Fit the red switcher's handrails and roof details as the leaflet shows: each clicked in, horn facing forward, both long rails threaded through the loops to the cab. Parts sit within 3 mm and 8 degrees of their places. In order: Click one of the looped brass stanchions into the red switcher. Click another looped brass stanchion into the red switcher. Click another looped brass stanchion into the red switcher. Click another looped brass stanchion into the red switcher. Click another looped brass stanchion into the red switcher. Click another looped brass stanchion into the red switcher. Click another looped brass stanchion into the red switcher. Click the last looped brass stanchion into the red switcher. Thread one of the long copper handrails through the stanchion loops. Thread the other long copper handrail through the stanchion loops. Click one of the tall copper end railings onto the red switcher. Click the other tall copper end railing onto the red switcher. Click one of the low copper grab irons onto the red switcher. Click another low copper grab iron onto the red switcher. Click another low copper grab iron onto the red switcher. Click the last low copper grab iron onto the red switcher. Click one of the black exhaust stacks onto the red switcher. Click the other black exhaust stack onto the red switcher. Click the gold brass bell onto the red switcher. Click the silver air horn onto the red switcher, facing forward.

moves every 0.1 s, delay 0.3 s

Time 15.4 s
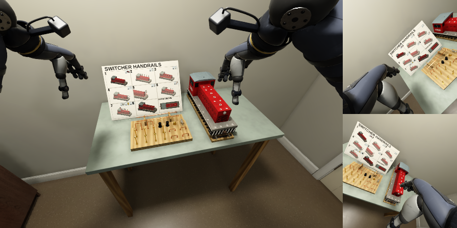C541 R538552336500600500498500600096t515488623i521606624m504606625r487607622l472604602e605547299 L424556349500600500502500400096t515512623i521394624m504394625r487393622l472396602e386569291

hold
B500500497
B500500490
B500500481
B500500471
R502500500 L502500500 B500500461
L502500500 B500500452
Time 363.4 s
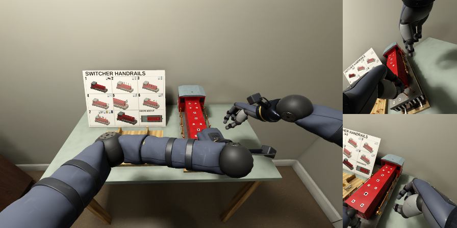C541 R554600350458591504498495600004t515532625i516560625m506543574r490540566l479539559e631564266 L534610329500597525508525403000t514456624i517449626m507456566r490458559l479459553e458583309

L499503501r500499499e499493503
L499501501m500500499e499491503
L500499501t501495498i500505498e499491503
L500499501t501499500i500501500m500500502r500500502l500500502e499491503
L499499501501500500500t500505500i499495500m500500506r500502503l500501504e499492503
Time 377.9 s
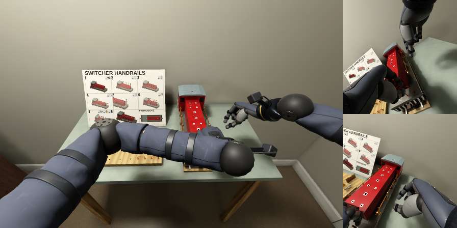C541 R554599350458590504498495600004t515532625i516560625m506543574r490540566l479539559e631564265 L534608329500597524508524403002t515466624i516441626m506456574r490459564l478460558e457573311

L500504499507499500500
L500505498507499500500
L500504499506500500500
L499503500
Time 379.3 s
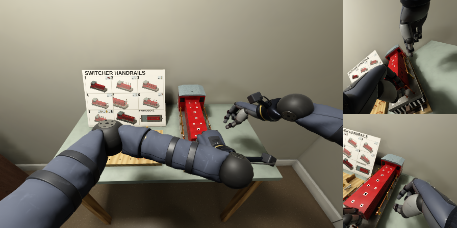C541 R554599350458590504498495600004t515532625i516560625m506543574r490540566l479539559e631564265 L534610329500594534508534406000t515462624i516445626m506456574r490460566l479461560e458574311

Lt501496498i501505498m500500499r500500499l500500499
Lm500500497r500500497l500500498
Li501504499l500500497
Lt500496499m500500497r500500497
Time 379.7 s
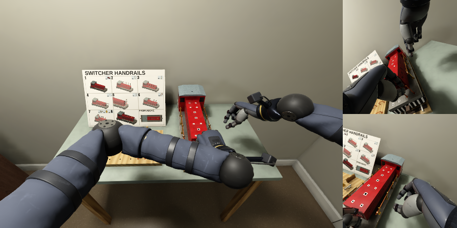C541 R554599350458590504498495600004t515532625i516560625m506543574r490540566l479539559e631564265 L534610329499594534508534406000t515462624i516447625m506456574r490460566l479461559e458574311

Lm500500497r500499498l500499498
hold
hold
hold
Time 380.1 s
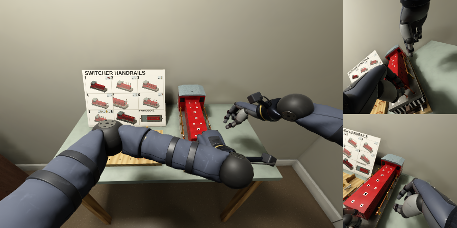C541 R554599350458590504498495600004t515532625i516560625m506543574r490540566l479539559e631564265 L534610329500594534508534406000t515461624i517447626m506456570r490460562l479461556e458574311

hold
L500499500
hold
hold
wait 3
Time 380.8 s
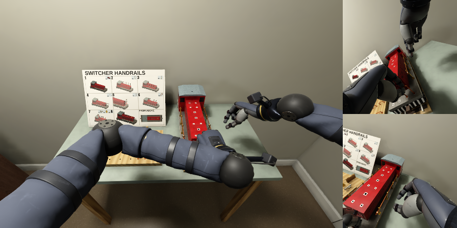C541 R554599350458590504498495600004t515532625i516560625m506543574r490540566l479539559e631564265 L534610329499594534508534406000t515462624i517447626m506456569r490459562l479460556e458574311

hold
L500497500t500495498i500505498m500500499r499500498l500500499
L499495500m500500498
L499493499r500499498l500499498
L499491499t501495499i501505499
L497491500
L493492500
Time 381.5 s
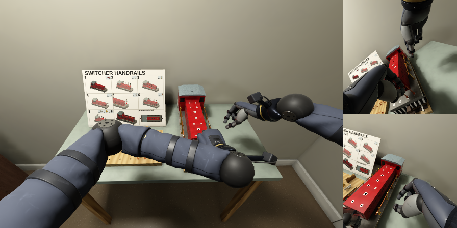C541 R554599350458590504498495600004t515532625i516560625m506543574r490540566l479539559e631564265 L533608329499594534508534406000t515461624i516447625m507456567r490459560l478460554e458573311

L490494500500499500500e492494502
L488495499
L487497499
L487500500499499500500
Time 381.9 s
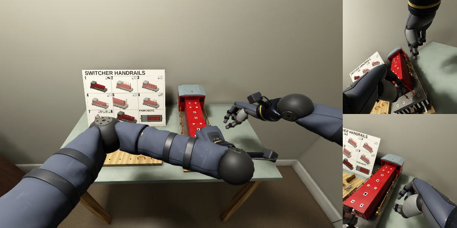C541 R554600350458590504498495600004t515532625i516560625m506543574r490540566l479539559e631564265 L530605329499594534509534406000t515462624i517447626m507456567r490458559l478459554e456572312

L486500501
L487500500499499500500
L487500500e489496502
L489501500e490492503
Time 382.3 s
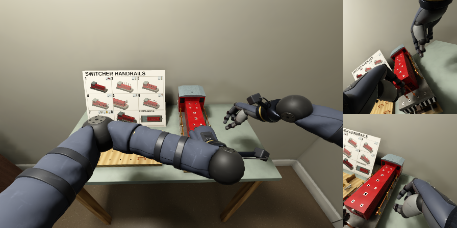C541 R554600350458590504498495600004t515532625i516560625m506543574r490540566l479539559e631564265 L525605329499594533510533406000t515462624i517447626m507456567r490458559l478459554e451572312

L490502501e491491502
L492504500e493493501
L493503500e494496501
L495503500
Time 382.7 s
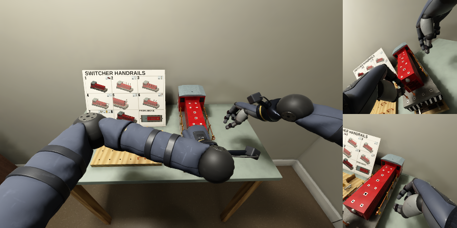C541 R554600350458590504498495600004t515532625i516560625m506543574r490540566l479539559e631564265 L520605329499594533511533406000t515462624i517447626m507456567r490458559l478459554e446569313

hold
hold
hold
hold
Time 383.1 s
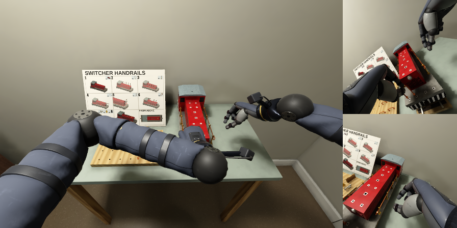C541 R554600350458590504498495600004t515532625i516560625m506543574r490540566l479539559e631564265 L518606329499594533510533406000t515462624i517447626m507456567r490458559l478459554e444568313

hold
L499501500501498499500
L499501500502496498500
L499501499
L499501499
L499501500
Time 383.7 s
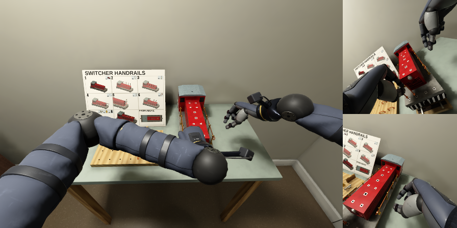C541 R554600350458590504498495600004t515532625i516560625m506543574r490540566l479539559e631564265 L518607329499594534514534407000t515462624i517447626m507456567r490458559l478459554e445569313

L499501500
hold
L500500500
hold
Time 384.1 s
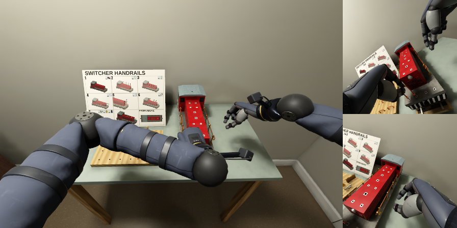C541 R554600350458590504498495600004t515532625i516560625m506543574r490540566l479539559e631564265 L518607329499594534514534407000t515462624i517447626m507456567r490458559l478459554e445569313

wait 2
L501500500
hold
L501500500
L501501500
L500502500
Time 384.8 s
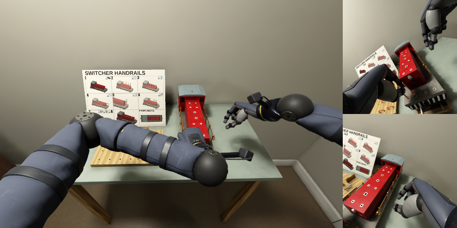C541 R554600350458590504498495600004t515532625i516560625m506543574r490540566l479539559e631564265 L518607329499594534514534407000t515462624i517447626m507456567r490458559l478459554e445569313

L500502499
L500502499
L500503500
L499504500
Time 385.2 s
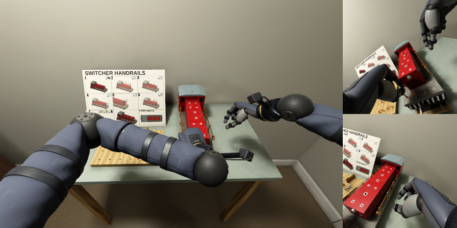C541 R554600350458590504498495600004t515532625i516560625m506543574r490540566l479539559e631564265 L518608329499594534514534407000t515462624i517447626m507456567r490458559l478459554e445570313

L499504500
L500503500
L500503500
L500503500
